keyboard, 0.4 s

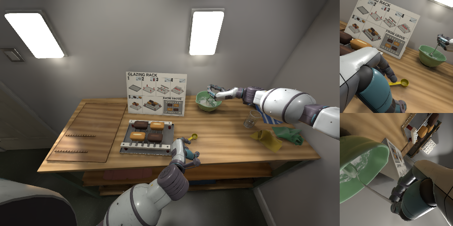R 283 525 726, -42 4 91, -87 28 -41, 0, tips 21 49 152, 32 66 154, 7 65 154. L 113 604 321, 67 64 38, 49 0 -87, 30, tips 21 -23 153, 22 -93 154, 9 -54 93. Base. Camera 726, 0 73 68, 100 0 0

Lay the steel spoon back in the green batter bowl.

R> a20 f1 s14 L> x1
